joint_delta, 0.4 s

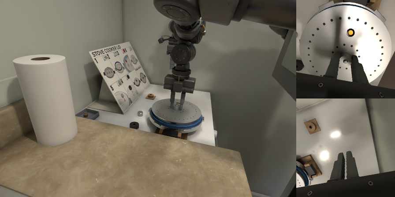R joints 120 -23 136 92 55 26 -156, 579 -257 160, 0 0 -100, 0 -100 0, 6. L joints 102 5 -111 103 -69 7 100, 470 48 83, 0 1 -100, -100 -5 0, 25. Torso joints 747. Base. Camera 360 645 391, 33 -84 -43, -92 -38 4

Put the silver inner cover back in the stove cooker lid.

R500500500501500500500502 L492499496498503492498476 B500500500
